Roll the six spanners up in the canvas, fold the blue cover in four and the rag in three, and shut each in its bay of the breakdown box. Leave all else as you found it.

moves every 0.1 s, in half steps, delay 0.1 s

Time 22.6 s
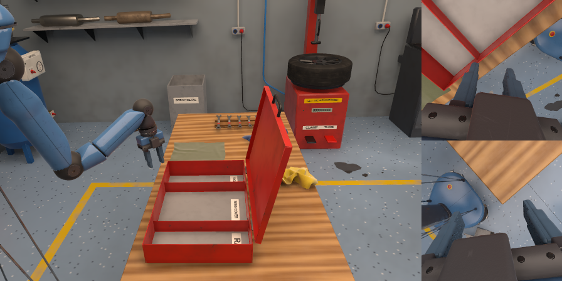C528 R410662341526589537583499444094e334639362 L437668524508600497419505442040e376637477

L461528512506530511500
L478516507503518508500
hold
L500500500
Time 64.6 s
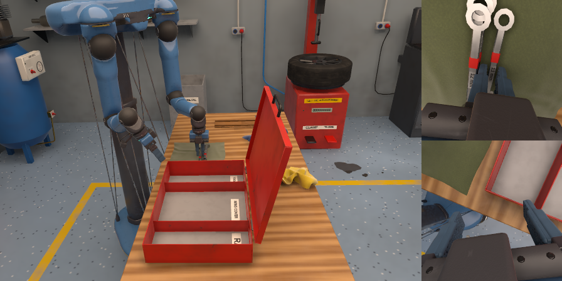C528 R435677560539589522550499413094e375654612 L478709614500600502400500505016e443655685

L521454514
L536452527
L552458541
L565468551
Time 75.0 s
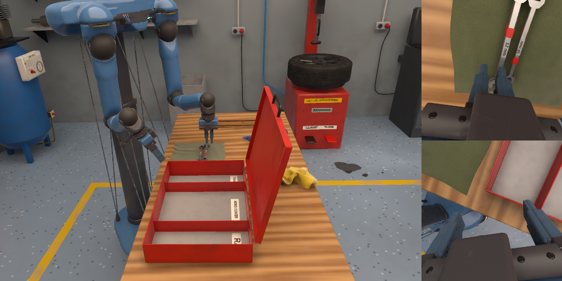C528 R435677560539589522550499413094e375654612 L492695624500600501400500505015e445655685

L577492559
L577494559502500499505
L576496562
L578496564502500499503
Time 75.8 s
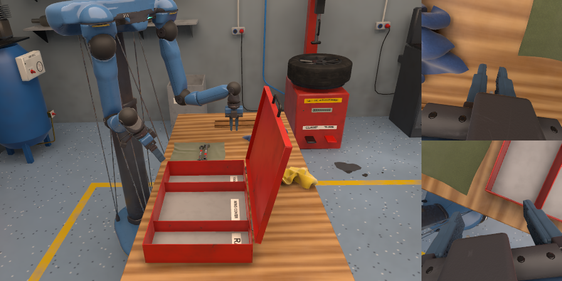C528 R435677560539589522550499413094e375654612 L526693653500600501400500505018e456653684

L574498569
L576498568502500499504
L577500567
L578502568
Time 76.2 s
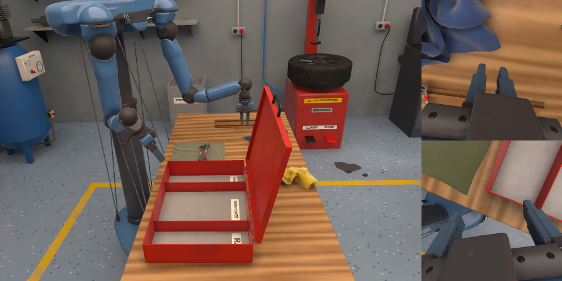C528 R435677560539589522550499413094e375654612 L545692670500600501400500504022e470650686

L574502572
L569502573
L569506573500498500500
L570510570
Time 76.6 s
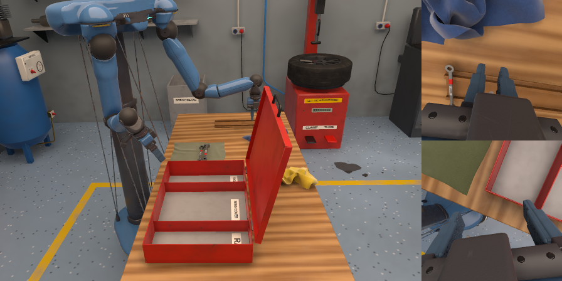C528 R435677560539589522550499413094e375654612 L559693684500600501400500504022e481646689

L566512568
L559514563
L549518553
L538524542
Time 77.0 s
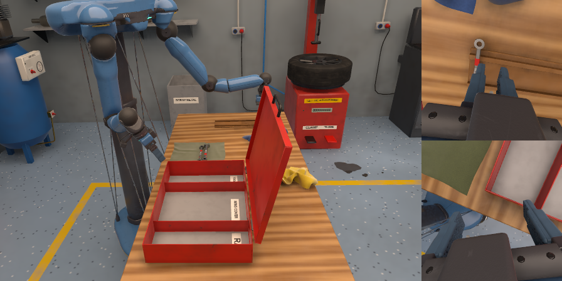C528 R435677560539589522550499413094e375654612 L575696701499600501400499504022e497635696

L521528524
L509526508
L503516500
L500504500
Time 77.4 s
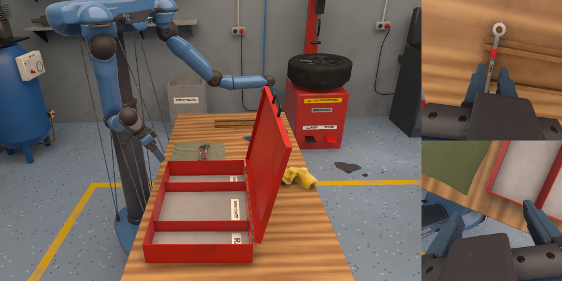C528 R435677560539589522550499413094e375654612 L579702706499600501400499504022e501632697

hold
hold
L498512501
L500524503
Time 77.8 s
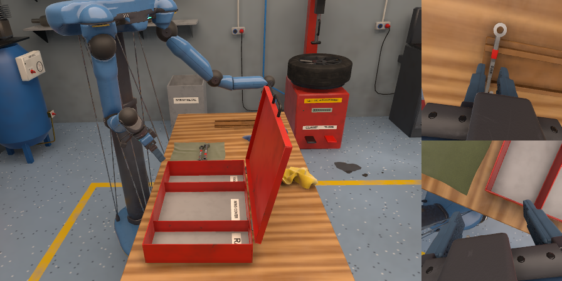C528 R435677560539589522550499413094e375654612 L579702706500600501400500504022e500632697

L500520503
L500510500
L500504500
hold
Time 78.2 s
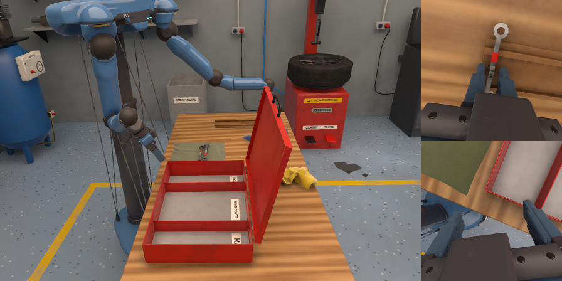C528 R435677560539589522550499413094e375654612 L579707706499600501400499504022e501631698

hold
L498500501500500500495
hold
hold
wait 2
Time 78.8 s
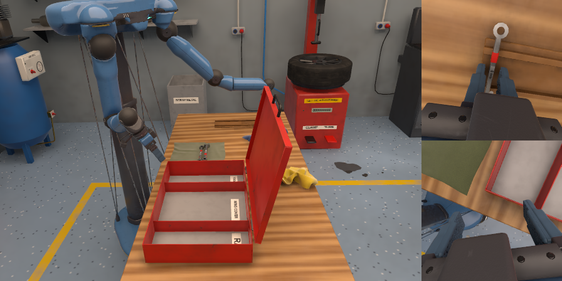C528 R435677560539589522550499413094e375654612 L579707706500600501400500504018e501631698

L499500498500500500495
hold
L500498500500500500497
hold
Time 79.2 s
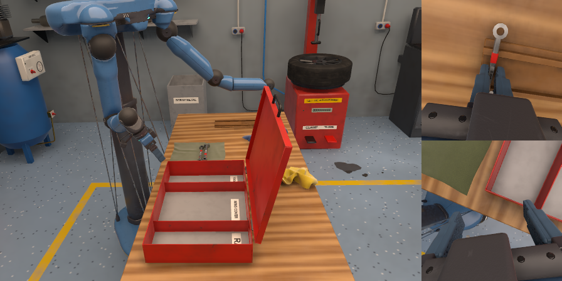C528 R435677560539589522550499413094e375654612 L578707706500600501400499504012e501632698

L500498500500500500497
L500500500
hold
hold
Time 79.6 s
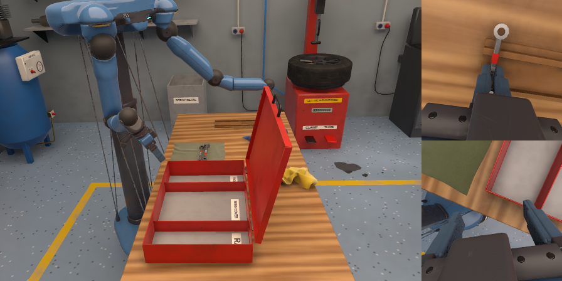C528 R435677560539589522550499413094e375654612 L579707706499600501400499504008e501631698

hold
L498480497
L492460493
L478454479
L465456461
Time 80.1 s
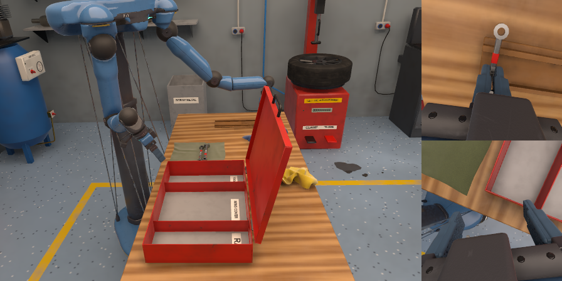C528 R435677560539589522550499413094e375654612 L577701705500600501400500504008e499633697

L451464444
L442474431500500500500
L437484425
L431490424
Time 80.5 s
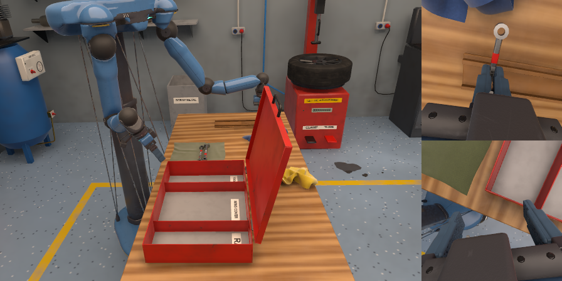C528 R435677560539589522550499413094e375654612 L566694692500600501400500504008e488641692

L429494428
L429496431
L428498430
L423500428
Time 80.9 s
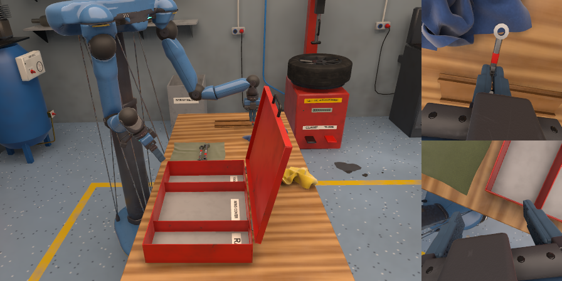C528 R435677560539589522550499413094e375654612 L551692676500600502400500504008e475648687

L423502428
L423504431498502501500
L423502433
L422502439
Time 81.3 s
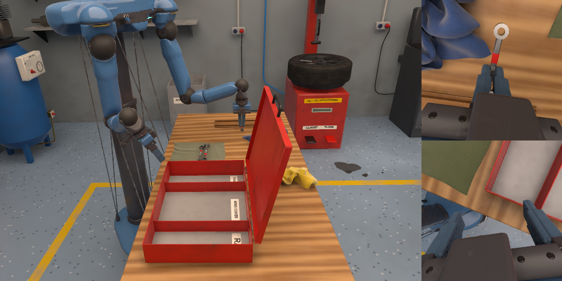C528 R435677560539589522550499413094e375654612 L534693660500600501400500504008e462652685

L424504438
L426506434
L426504434
L424502435
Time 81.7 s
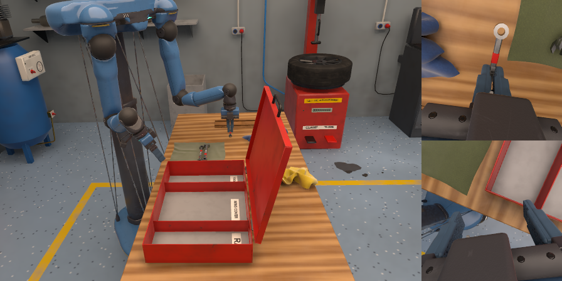C528 R435677560539589522550499413094e375654612 L515693644500600501400500505008e450654685

L421502435
L422504436
L422510439
L424512438500502500500
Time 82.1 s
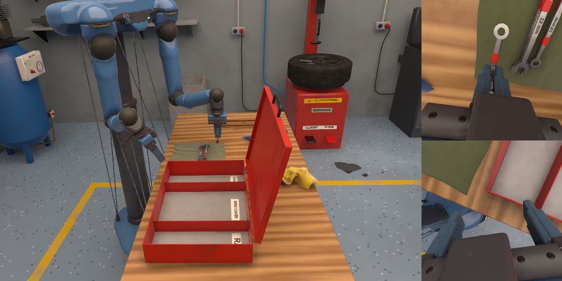C528 R435677560539589522550499413094e375654612 L500694631500600501400500505008e446655686

L426516441
L430518446
L441522457
L454524467
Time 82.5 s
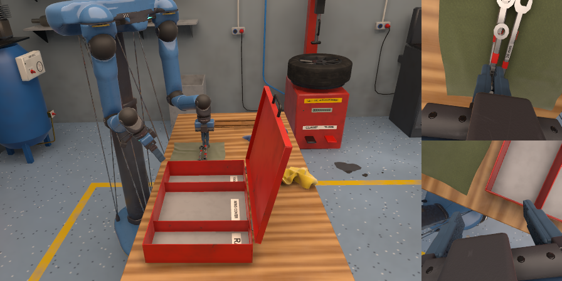C528 R435677560539589522550499413094e375654612 L484698619501600502400501505008e444655686

L471526479
L485522491
L495514496
hold
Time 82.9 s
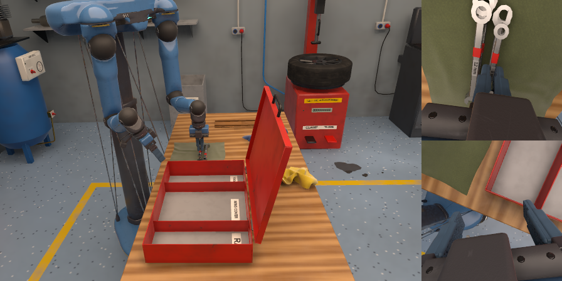C528 R435677560539589522550499413094e375654612 L478703615501600502400500505008e443655685

L500500500498500501500
hold
hold
L500508500
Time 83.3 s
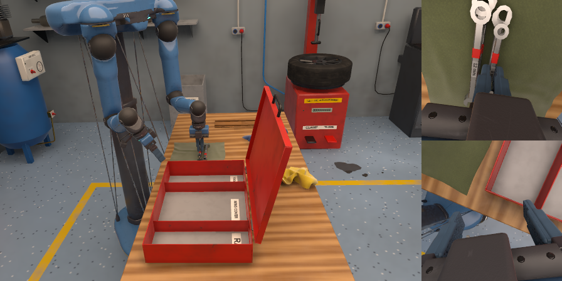C528 R435677560539589522550499413094e375654612 L478703615500600501400500505008e443655686

L499514498
L499514498
L499508498
L500504500
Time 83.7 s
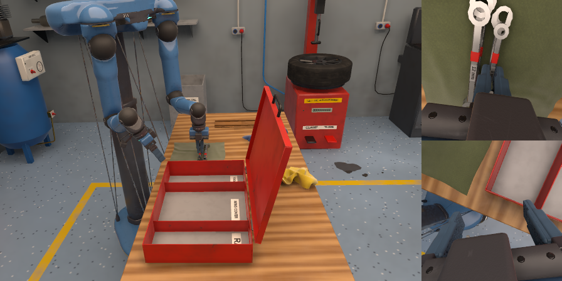C528 R435677560539589522550499413094e375654612 L478706615500600501400500505008e443655686

L500502500500500500506
hold
hold
hold
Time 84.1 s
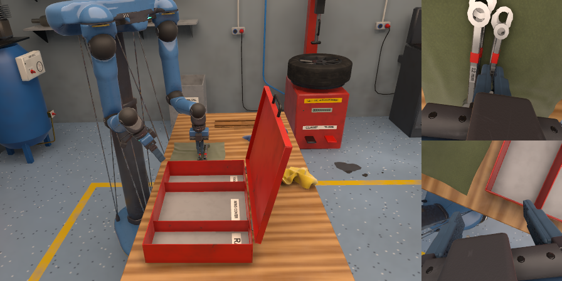C528 R435677560539589522550499413094e375654612 L478707615500600501400500505009e443655686

hold
hold
L501476504
L506452511500500500508
L518442526
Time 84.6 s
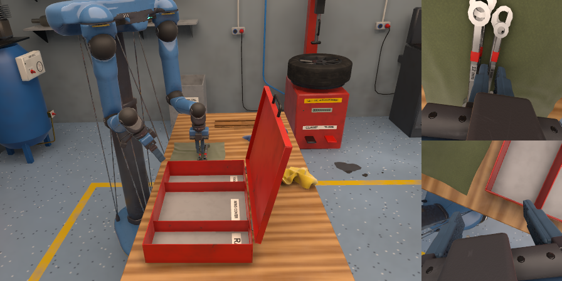C528 R435677560539589522550499413094e375654612 L478704615500600501400500505014e443655686

L529442543500500500518
L531452552
L531466552502500499514
L526480546
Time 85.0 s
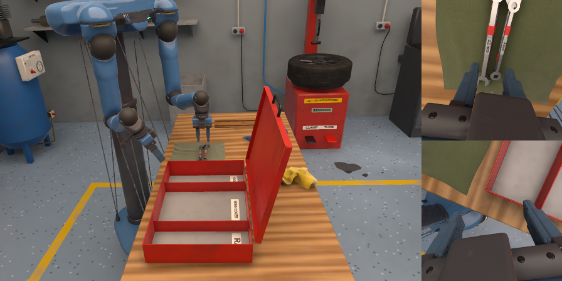C528 R435677560539589522550499413094e375654612 L483692623500600500400500505040e442655688

L519490538
L512496521
hold
hold
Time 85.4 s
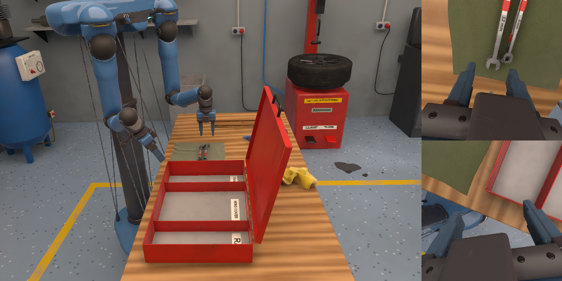C528 R435677560539589522550499413094e375654612 L488689632500600501400500505050e441655691

L500500500
hold
R500490500e500490500 L500490500e502490499
R500474500e500474500 L500474500e502474499
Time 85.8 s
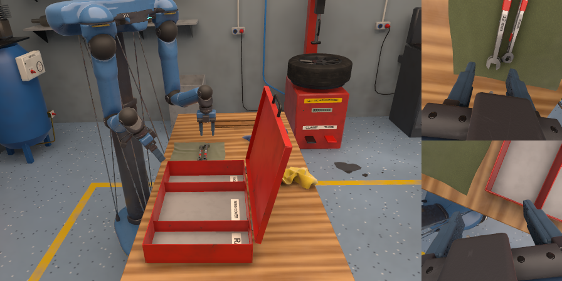C528 R435677560539589522550499413094e375654612 L488689631500600501400500505050e441655691

R500460500e500462500 L500460500e502462499
R498452501e502460499 L498452501e502458499
R498450501e502460496 L498450501e503460498
R500456500e502460499 L500456500e502460499
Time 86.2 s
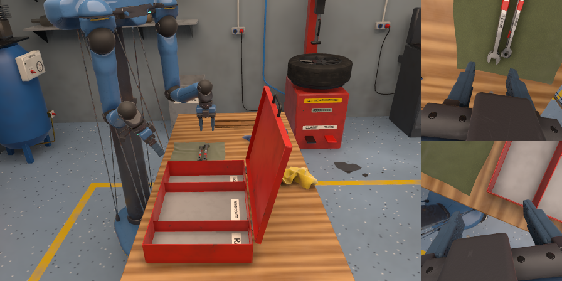C528 R434667560539589522550499413094e376645612 L488680632500600501400500505050e441646690

R500470500e498460504 L500470500e498460501
R500488500e498474504 L500488500e497474502
R500498500
hold
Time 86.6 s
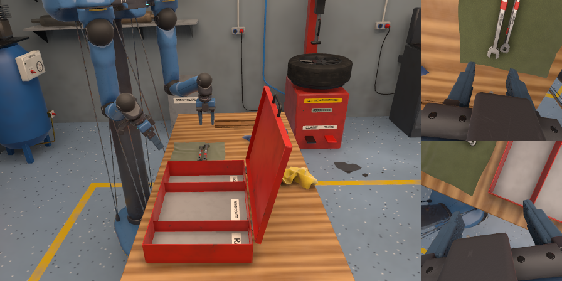C528 R435662560539589522550499413094e375639612 L488674631500600501400500505050e441640691

hold
hold
B500500501
B499496507
B496488518
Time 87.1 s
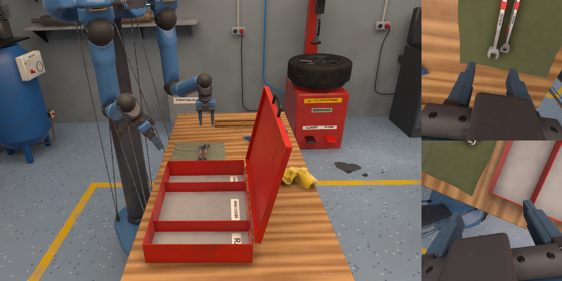C528 R435662560539589522550499413094e375639612 L488675632500600501400500505050e441640691

B494479530
L495496496500500500500 B492472541
L494496495 B490466551
B489461558
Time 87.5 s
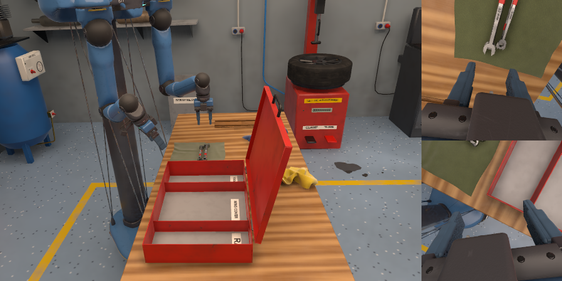C528 R437662559537589525558499418094e373639605 L484675635500600501400500496050e431640689

B489458563
B489457565
B489457565
B490460561
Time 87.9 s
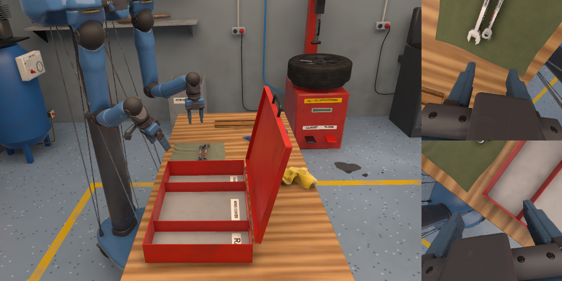C528 R441662554531589533574499433094e369639584 L471674639500600501403500475050e406640679

B491464555
B492469547
B493476536
B495484525
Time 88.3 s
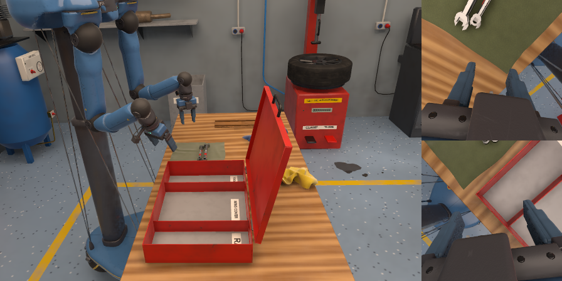C528 R445662552526589537583499444094e370639573 L462674640500600501408500461050e394640673

B497493512
hold
hold
hold
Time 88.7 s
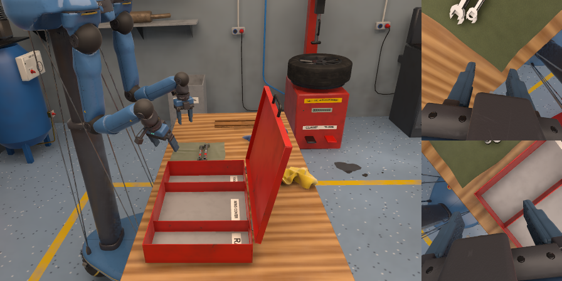C528 R447662552524589538585499448094e370639569 L459674640500600501410500457050e390640670

hold
hold
hold
hold
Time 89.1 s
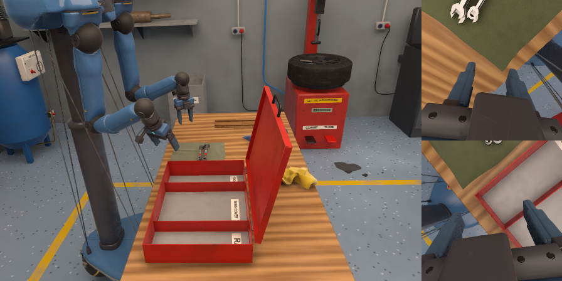C528 R447662552524589538585499448094e370639570 L459674640500600501410500457050e390640670

hold
hold
R514502515497496500496 L512502499500504500503
R529504528494494502490 L526502495500506500497
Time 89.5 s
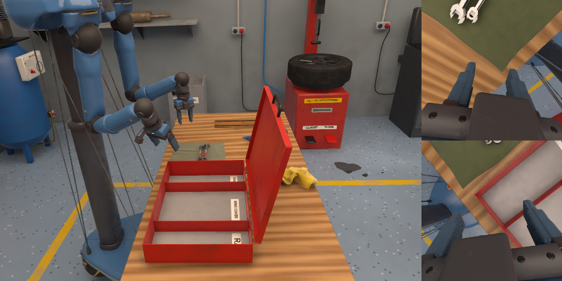C528 R447662552524589538585499448094e370639570 L459674640500600501410500457050e390640670

R544506540492492503500 L537506492500510500500
R556508545490488503482 L543510490500512500495
R563510552488486504500 L551512491500514500497
R566510555488486504474 L559516492500514500496
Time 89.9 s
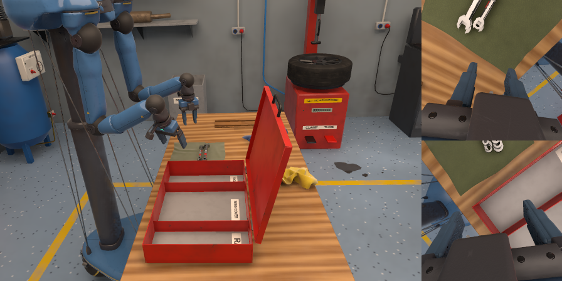C528 R456664560520592534589498454094e374640565 L467676639500600501407500463045e396640667

R567514557488486504500 L559516492500514500500
R570520557488486504492 L557516489500516500500
R571524552487486503500 L557518489499516498500
R570526547487484503492 L557518491499514498495
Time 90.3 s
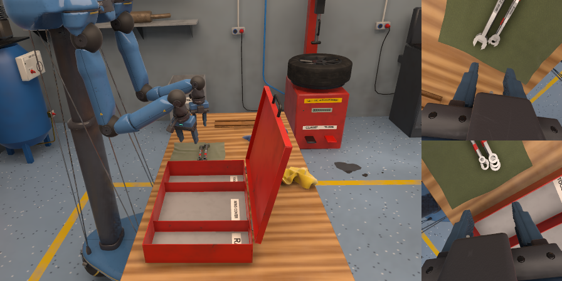C528 R471667573513596526593497465061e389640562 L480680637499600501403499475041e407638663

R570530547488484504500 L555518490500514500500
R570534547488486504492 L555520485500516500500
R568540548485486504500 L551526488499516498500
R566546545485486504492 L548530493499514498495
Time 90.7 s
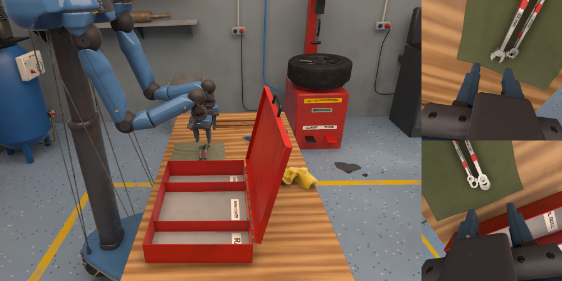C528 R487674584507598518597498476045e406637566 L493684634499600501401499486036e418635660

R557556537487486503500 L543534494500514497500
R546564527488486501495 L541536494502516499500
R534566517490486503500 L529538495500514500500
R523560510490488503496 L520536497499510498497
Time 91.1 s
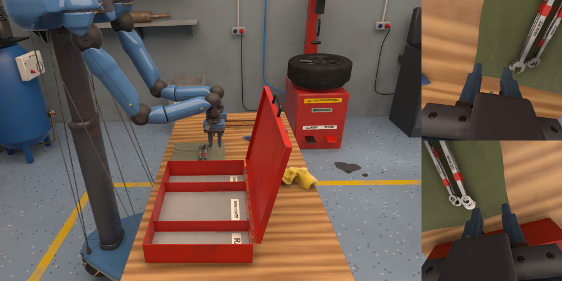C528 R500689594501600506599499489032e423630573 L504693633499600501400499500031e429630657

R512550506493492501500 L510532500499508498500
R504540502496494501500 L501524502500506500500
R500522500 L498512501
hold
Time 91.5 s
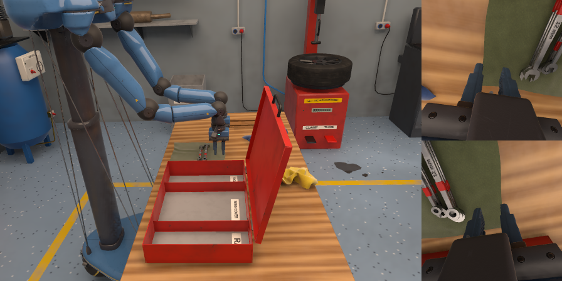C528 R503699595499600501600501495028e427627575 L506700633499600501400499505028e431629657

hold
hold
R502530499 L496530495
R502556499 L495556494
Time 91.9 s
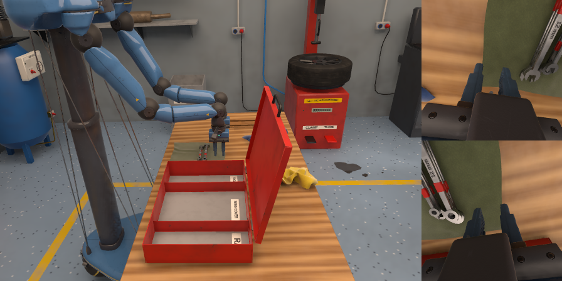C528 R503700595500600501600500495028e428626575 L506701633500600501400499505028e431628656

R500546500 L498550497
R499526498 L500528500
R499516498 L500516500
R499510498 L498510501
